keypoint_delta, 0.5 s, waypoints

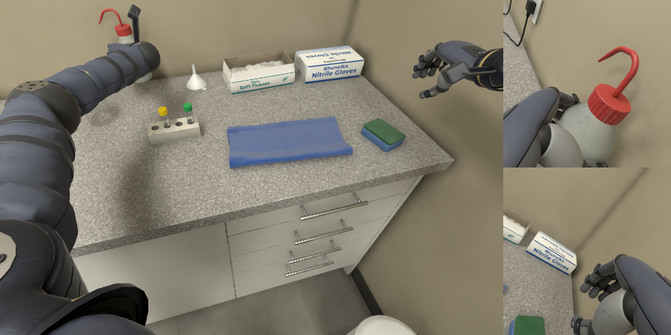R 370 301 519, -3 88 47, -6 -47 88, 33, tips 15 23 124, 21 70 125, 4 70 125, -12 71 121, -28 73 109. L -375 369 827, -3 41 91, 100 1 3, 59, tips 16 -6 124, 21 -78 125, 4 -82 125, -13 -85 121, -28 -82 109. Camera 1403, 0 74 67, 100 0 0

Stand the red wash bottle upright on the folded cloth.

R500500500501503496500499504t500500500i500500500m500501500r500499500l500500500 L553441466541499477574500511t499471497i500517497m500511498r501505499l501502500
